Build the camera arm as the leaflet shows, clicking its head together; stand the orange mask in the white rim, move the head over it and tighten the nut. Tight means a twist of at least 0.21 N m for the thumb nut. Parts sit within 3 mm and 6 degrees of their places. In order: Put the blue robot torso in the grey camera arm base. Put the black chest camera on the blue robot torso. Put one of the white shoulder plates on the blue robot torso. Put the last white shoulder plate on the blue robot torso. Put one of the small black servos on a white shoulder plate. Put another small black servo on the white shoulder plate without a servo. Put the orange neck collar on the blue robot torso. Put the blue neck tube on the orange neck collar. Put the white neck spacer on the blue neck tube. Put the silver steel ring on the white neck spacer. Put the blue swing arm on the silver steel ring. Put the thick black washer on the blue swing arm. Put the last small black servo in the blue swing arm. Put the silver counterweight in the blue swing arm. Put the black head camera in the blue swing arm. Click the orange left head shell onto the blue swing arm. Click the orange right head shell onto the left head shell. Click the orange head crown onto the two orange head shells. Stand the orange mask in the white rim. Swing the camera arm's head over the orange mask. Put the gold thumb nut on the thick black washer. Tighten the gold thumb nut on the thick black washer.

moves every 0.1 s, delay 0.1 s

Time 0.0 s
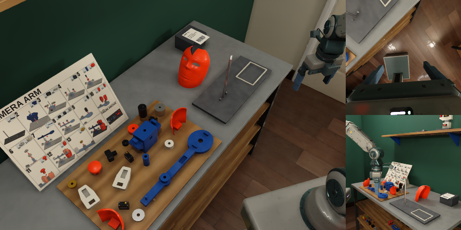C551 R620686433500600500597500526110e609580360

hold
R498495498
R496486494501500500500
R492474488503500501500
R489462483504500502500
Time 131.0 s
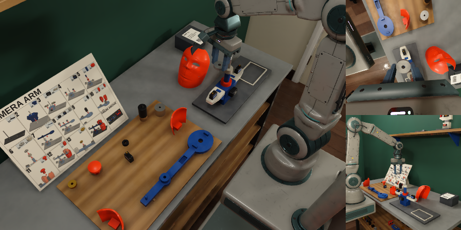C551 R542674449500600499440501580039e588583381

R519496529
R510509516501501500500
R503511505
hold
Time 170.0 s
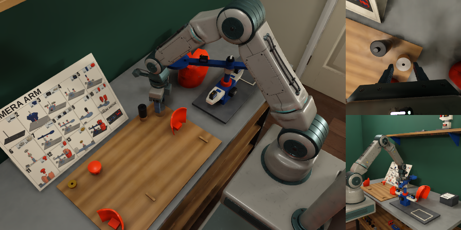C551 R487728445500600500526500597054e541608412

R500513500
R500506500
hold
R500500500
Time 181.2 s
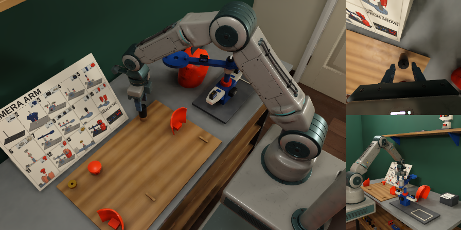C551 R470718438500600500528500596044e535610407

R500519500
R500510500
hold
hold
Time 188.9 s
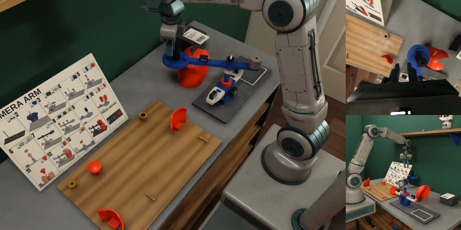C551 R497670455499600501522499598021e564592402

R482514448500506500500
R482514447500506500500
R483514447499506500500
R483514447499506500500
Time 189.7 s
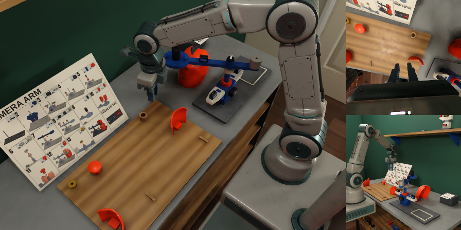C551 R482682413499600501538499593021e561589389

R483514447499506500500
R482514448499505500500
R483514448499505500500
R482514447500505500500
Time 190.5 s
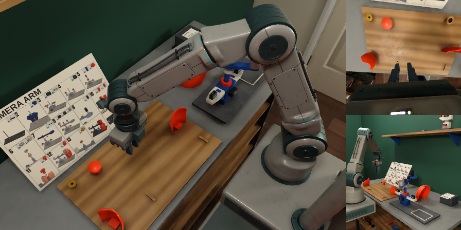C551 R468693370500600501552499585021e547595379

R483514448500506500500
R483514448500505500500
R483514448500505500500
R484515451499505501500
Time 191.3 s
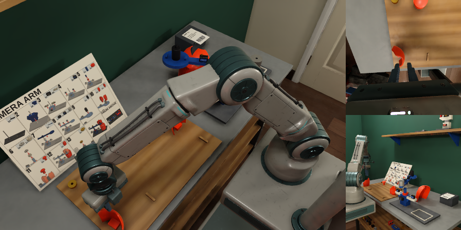C551 R455706334500600500563500577021e529608363

hold
hold
hold
hold
R502508500
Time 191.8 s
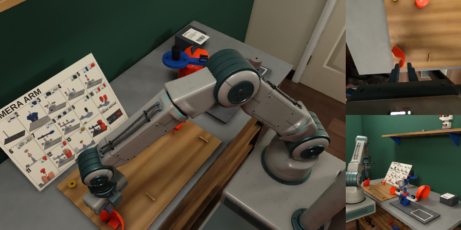C551 R455708334500600500563500577021e528609362

R504517500
R504526500
R502529500
R501530500
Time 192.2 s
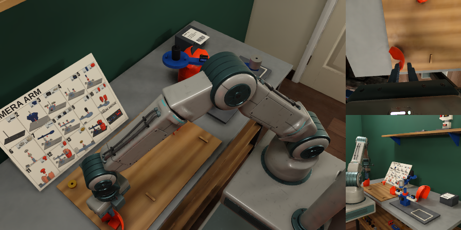C551 R456715334500600500563500577021e527611362

R501530500
R500529500
R500528500
R500522501
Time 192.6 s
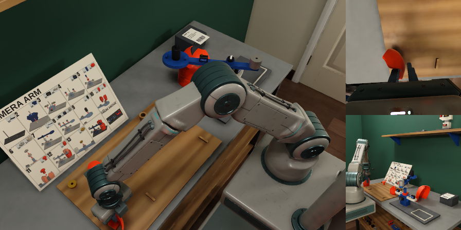C551 R456727334500600500563500577021e522616360

R501515501
R500507500
hold
R500500500
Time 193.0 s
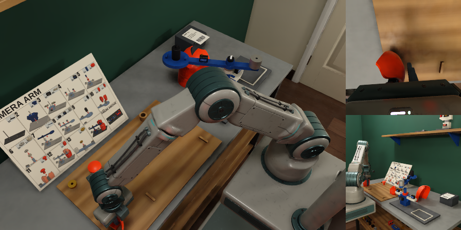C551 R456733334500600500563500577021e520619359

R500499500500501500479
hold
R500500500500500500500
hold
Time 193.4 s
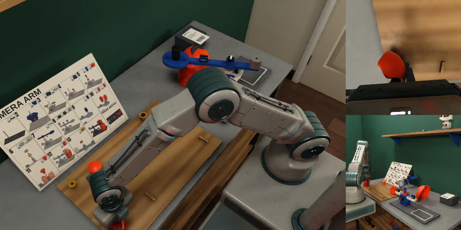C551 R456733334500600500564500577011e520619359

R501499500
R501493500
R500486500
R500478500
R500473500
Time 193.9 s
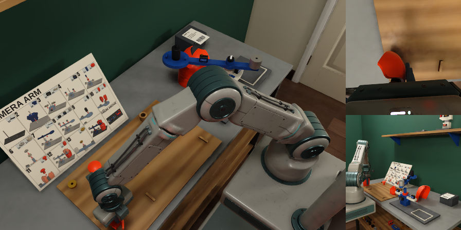C551 R456730334500600500564500577011e521618360

R500475500
R500482501
R499491501
hold
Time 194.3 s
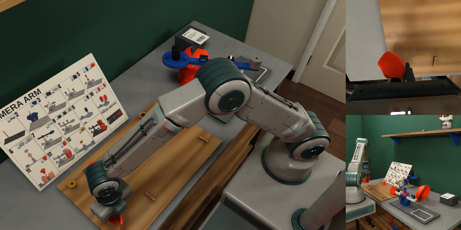C551 R456721334500600500564500577011e524613360

hold
hold
R501490500
R502478503500501500500
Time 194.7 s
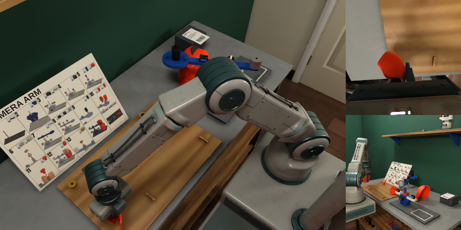C551 R456720334500600500564500577011e524613361

R506466513500503501500
R511463527500506500500
R517468540500510500500
R521476548500512499500
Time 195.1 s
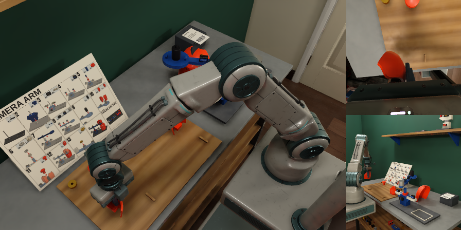C551 R459707341499600500568500573011e531606364

R523480551500513499500
R522480552500513499500
R523480552500513499500
R523481552500513499500
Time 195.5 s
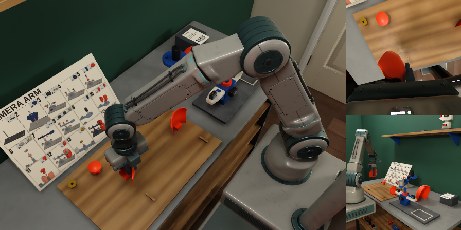C551 R469699362500600500580500560011e542597372

R522481552500513499500
R522481552500513500500
R522481552500513500500
R523480552500513499500
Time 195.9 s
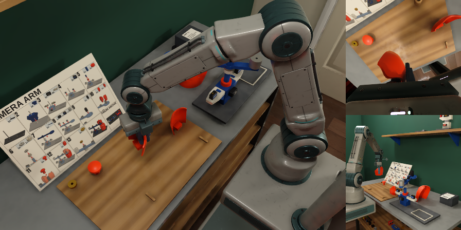C551 R478691383500600499590500544011e553591378

R523480552500513499500
R522481552501513499500
R522481552501513499500
R522481553500513499500
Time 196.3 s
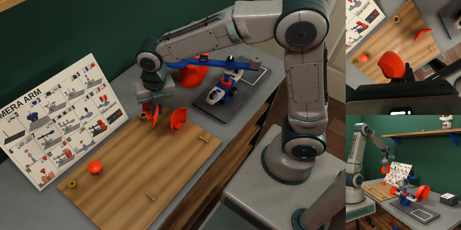C551 R487683404501600499596499527011e562588382

R522481553500513500500
R522481552500513500500
R523481551501513500500
R522481552501513499500
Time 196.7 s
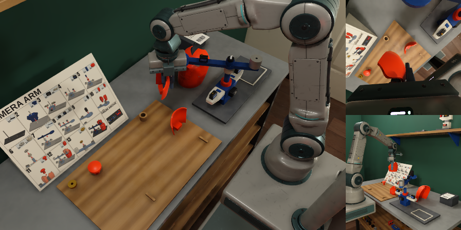C551 R497675425501600499600499509011e567587385

R523481552501513499500
R522481552500513499500
R522481552500513500500
R522482552500513500500
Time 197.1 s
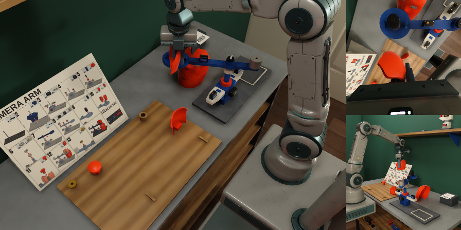C551 R506668446502600499599498490011e569587389

R522490551501513499500
R520501546501511499500
R514517533500508500500
R508529519500505500500
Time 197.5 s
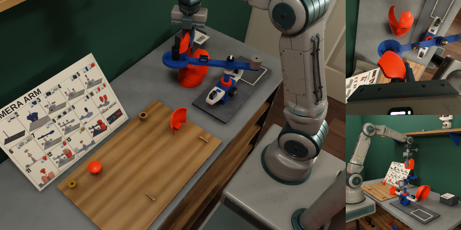C551 R515665465502600499596497474011e566589396

R504531508
R501525503
R501514500
hold
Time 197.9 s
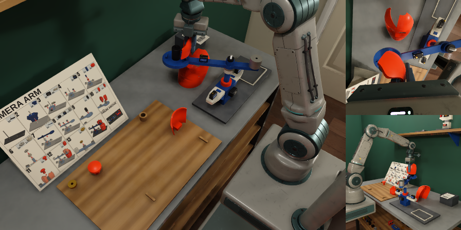C551 R516676469502600499596497471011e563592401

hold
hold
hold
R500502500501500501500
R500505501
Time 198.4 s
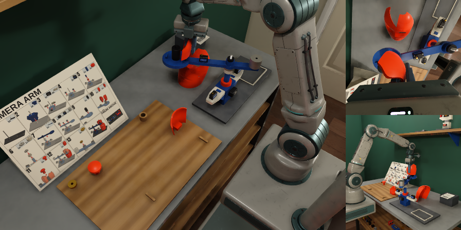C551 R516677469502600499596497471011e563592401

R500507500
R500507500501500500500
R500507500
R500507500
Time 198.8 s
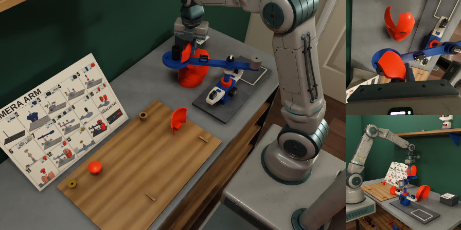C551 R516680469501600500596499471011e562592401

R500508500
R500507500
R500507500500500499500
R500506500499500497500
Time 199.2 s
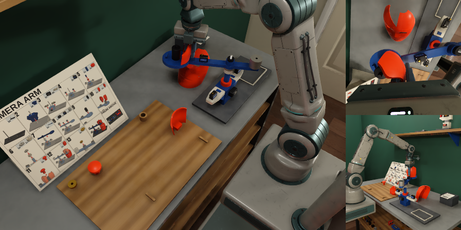C551 R516683469501600500596499471011e562592401

R500506500
R500505500
hold
R500503500500500499500
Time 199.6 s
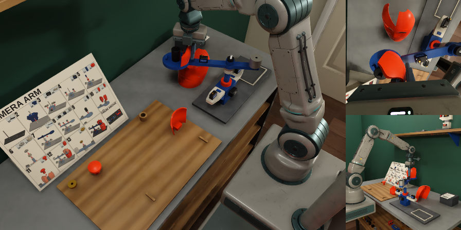C551 R516684469504600500596496471011e560593402

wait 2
R500501500
R500499500500500500500
R500498500500500501500
R500497500
hold
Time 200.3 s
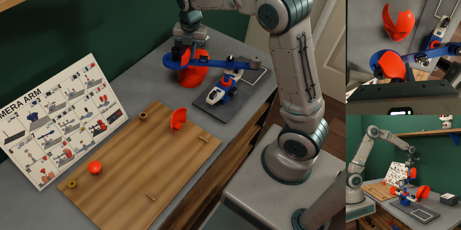C551 R516684469504600500596496471011e560593402

hold
hold
R500499500500500500515
R500500500500500500509
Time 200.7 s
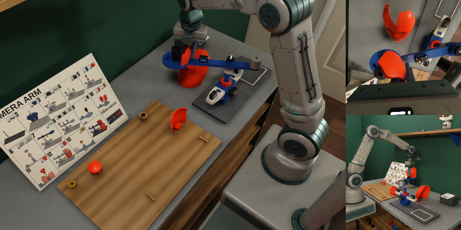C551 R516684469503600500596497471011e561593402

hold
hold
hold
hold
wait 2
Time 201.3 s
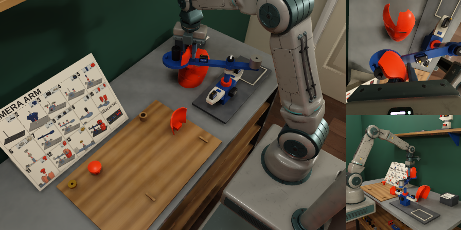C551 R516684469503600500596497471020e561593402

R501489500
R500476500
R500460500
R498454496
